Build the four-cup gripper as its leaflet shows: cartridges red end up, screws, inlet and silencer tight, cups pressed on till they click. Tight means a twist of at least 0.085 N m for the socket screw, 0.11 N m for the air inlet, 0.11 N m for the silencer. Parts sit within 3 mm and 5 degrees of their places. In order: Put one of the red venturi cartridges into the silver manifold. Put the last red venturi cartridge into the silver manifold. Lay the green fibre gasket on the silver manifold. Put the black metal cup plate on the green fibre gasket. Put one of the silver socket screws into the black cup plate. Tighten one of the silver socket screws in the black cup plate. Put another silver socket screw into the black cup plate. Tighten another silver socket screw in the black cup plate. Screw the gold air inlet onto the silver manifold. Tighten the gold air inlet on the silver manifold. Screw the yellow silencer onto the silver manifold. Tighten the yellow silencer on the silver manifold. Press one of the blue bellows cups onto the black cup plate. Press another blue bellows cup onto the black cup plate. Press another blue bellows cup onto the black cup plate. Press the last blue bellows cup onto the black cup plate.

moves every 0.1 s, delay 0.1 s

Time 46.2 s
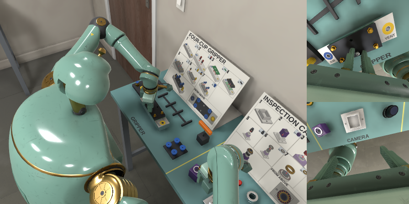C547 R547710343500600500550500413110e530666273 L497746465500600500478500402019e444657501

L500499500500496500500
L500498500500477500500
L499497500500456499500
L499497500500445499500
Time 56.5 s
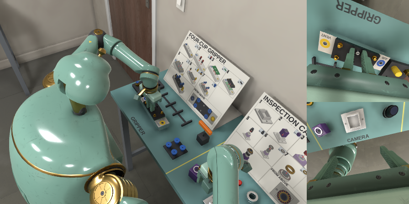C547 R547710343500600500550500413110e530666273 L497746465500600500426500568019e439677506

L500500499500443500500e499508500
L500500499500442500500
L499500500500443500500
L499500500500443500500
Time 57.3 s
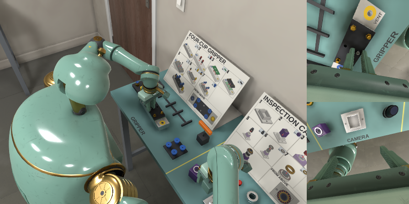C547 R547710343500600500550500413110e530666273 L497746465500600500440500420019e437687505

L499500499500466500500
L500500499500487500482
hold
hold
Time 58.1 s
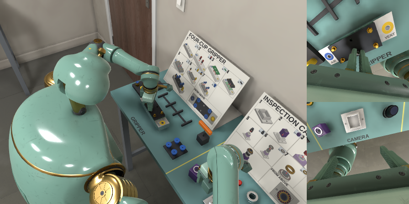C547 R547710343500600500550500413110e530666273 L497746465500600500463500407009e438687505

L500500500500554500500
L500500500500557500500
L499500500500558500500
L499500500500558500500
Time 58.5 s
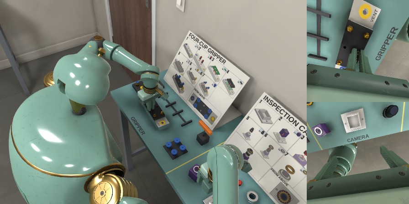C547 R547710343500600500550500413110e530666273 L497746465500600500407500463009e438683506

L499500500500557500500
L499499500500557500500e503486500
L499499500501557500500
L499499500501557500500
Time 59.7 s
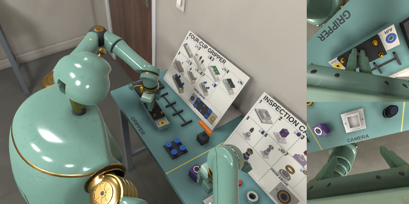C547 R547711343500600500550500413110e530666273 L497746465500600500552500585009e441669505

L499499500501558500500
L499499501500557500500
L499499501500557500500e503489497
L499499501501557500500
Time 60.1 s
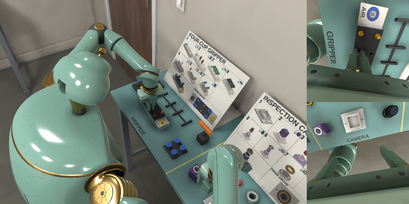C547 R547711343500600500550500413110e530666273 L497746465500600500598500518009e441665504

L499499501501558500500
L499499501501557500500
L499499501501557500500
L499499501501557500500
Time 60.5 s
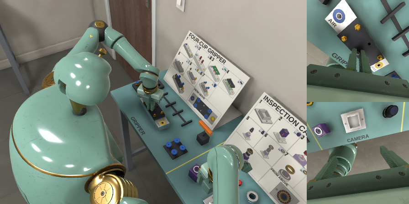C547 R547710343500600500550500413110e530667273 L497746465501600500579499439009e442662503

L499499501501557501500
L499499501501557501500
L499499501501557500500e505490495
L499499501501554500500
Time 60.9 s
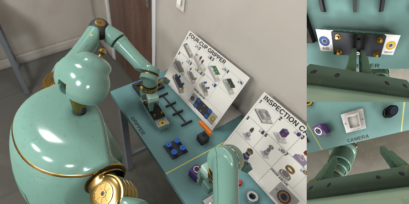C547 R547711343500600500550500413110e530667273 L497746465500600499508499400009e444658502

L499499500501534500500
L499499500501513500500
hold
hold
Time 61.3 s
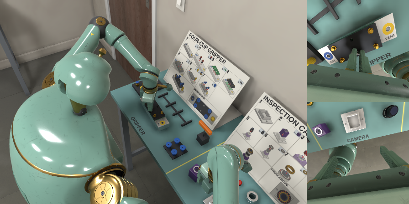C547 R548710343500600500550500413110e530667273 L497746465500600500478500403009e444657501

L499499500500500500510
hold
L500499500500496500500
L500499500500476500500
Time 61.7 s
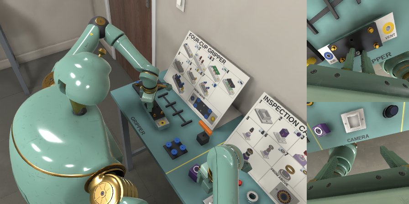C547 R547710343500600500550500413110e530667273 L497746465500600500479500402019e444657501

L500498500500455500500
L500499500500445500500
L500499500500443500500
L500500500500443500500
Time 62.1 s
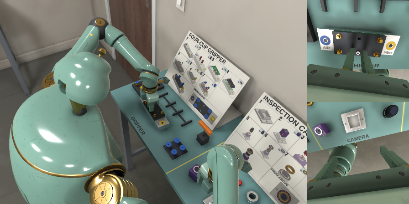C547 R547710343500600500550500413110e530667273 L497746465500600500549500413019e443659502

L500499499500443499500
L499500499500443499500
L499500500499443499500e497506502
L499500500499443500500
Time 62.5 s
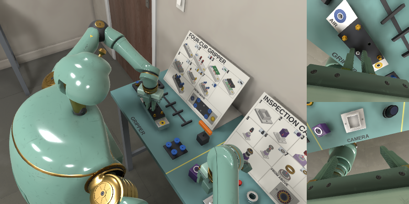C547 R547710343500600500550500413110e530666273 L497746465500600500597500478019e442663503

L500499500500442500500
L500500500500443500500
L500500500500443499500
L499500500500443499500
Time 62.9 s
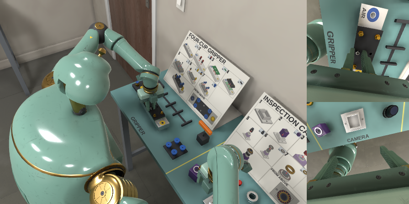C547 R547711343500600500550500413110e530666273 L497746465500600500582500557019e441666504

L499499500500442499500
L499500499499443500500
L500500499499443500500
L500500500500443500500
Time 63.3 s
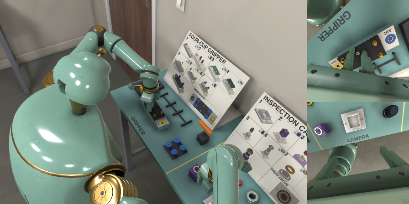C547 R547710343500600500550500413110e530666273 L497746465500600500513500599019e440671505

L500499500500443500500e499507501
L500500500500443500500
L500499500500443499500
L499500500500443500500
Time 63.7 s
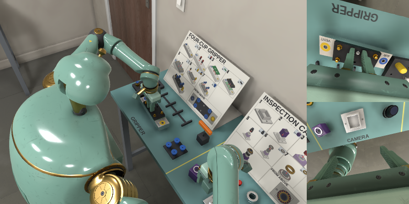C547 R548710343500600500550500413110e530667273 L497746465500600500435500576019e439675506

L499500500500443500500
L500500499500443500500
L500500499500443500500
L499500500500442500500e498509500
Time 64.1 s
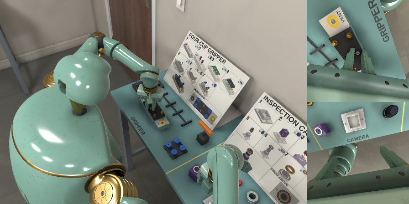C547 R547710343500600500550500413110e530667273 L497746465500600500400500503019e438680506

L499500500500443500500
L500500500500443500500
L500501500500443500500
L500500500500443500500
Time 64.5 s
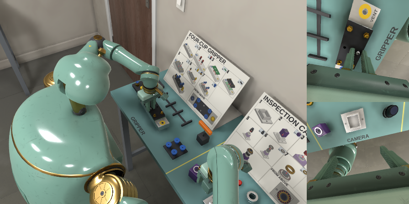C547 R547711343500600500550500413110e530666273 L497746465500600500430500428019e438685506

L499500499500447500500
L499500499500466500500
L500500500500487499482
hold
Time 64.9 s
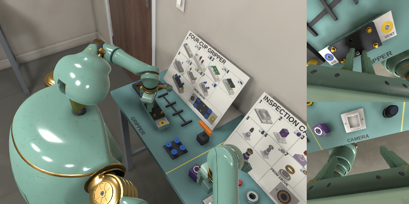C547 R547710343500600500550500413110e530666273 L497746465500600500475500403009e437688505

hold
hold
L499500500500504500500
L499500500500523500500
L499500500500544500500e502487501
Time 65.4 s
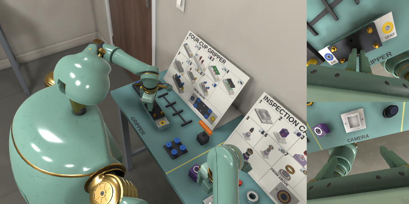C547 R547710343500600500550500413110e530666273 L497746465501600500470500405009e437688506

L499500500500555501500
L499500500501558501500
L499500500501558500500
L499500500500557500500
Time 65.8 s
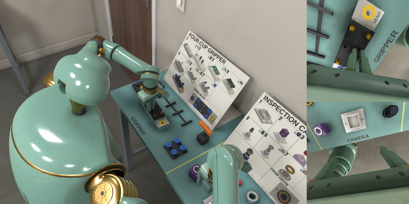C547 R547711343500600500550500413110e530666273 L497746465500600500411500455009e438682506

L499500500500557500500
L499500500501557500500
L499500500501557500500
L499499500501557500500e503486499
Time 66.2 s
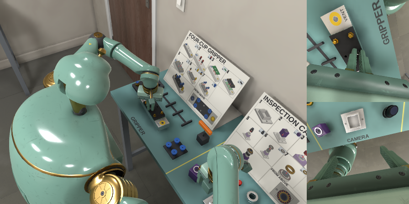C547 R547710343500600500550500413110e530666273 L497746465500600500407500536009e439678506

L499499500500557500500
L499499500500557500500
L499499500501557500500
L499499500501557500500
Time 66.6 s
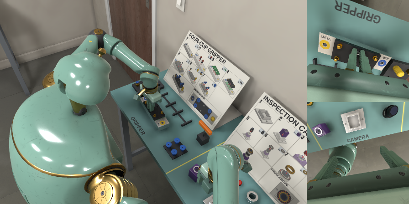C547 R548711343500600500550500413110e530666273 L497746465500600500463500593009e440673506

L499499500501558501500
L499499500501557501500e505487497
L499499500500557500500
L499499500500557500500
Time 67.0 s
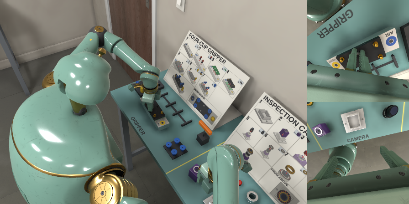C547 R548710343500600500550500413110e530666273 L497746465500600500544500590009e441668505

L499499500501557500500
L499499500501557500500
L499499500501557501500
L499499500501557501500
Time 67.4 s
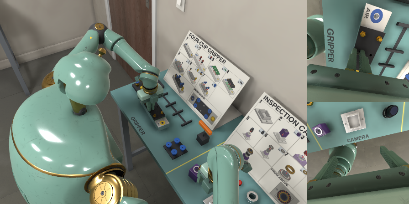C547 R547711343500600500550500413110e530666273 L497746465501600500596499528009e442665504

L499499500500557500500
L499499500500558500500e502488497
L499499500501557500500
L499499500501558501500
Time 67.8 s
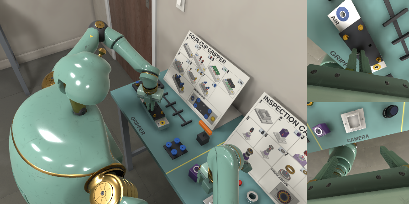C547 R547710343500600500550500413110e530666273 L497746465501600500585499448009e443661503

L499499500501558501500
L499499500501557500500
L499499500501557500500
L499499500501553501500
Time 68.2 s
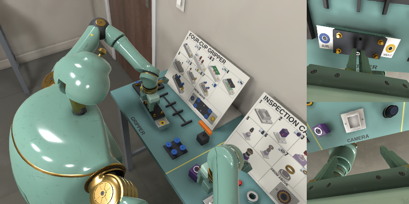C547 R547710343500600500550500413110e530666273 L497746465501600500508500400009e444658502

L499499500501534501500
L499499500500513500500
hold
hold
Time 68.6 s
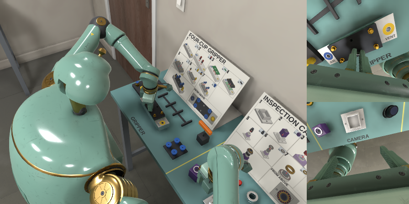C547 R548711343500600500550500413110e530666273 L497746465500600500477500403009e444657501

L499499500500500500510
hold
hold
hold
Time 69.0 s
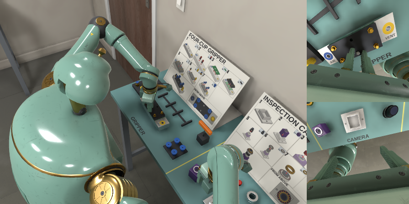C547 R547710343500600500550500413110e530666273 L497746465500600500477500403019e444657501

L500500500500496500500
L500499500500477500500
L500499500500457500500
L500500500500446500500
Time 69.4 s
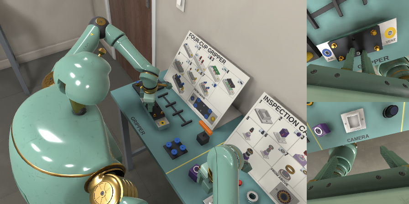C547 R547710343500600500550500413110e530666273 L497746465500600500509500400019e444658502

L499500500500448500500
L499500500500467500500
L499500499500487500482
hold
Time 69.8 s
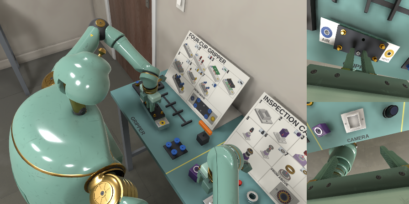C547 R547710343500600500550500413110e530666273 L497746465500600501556501417011e443660502

hold
hold
L500499500500504500500
L500499500500523500500e500494499
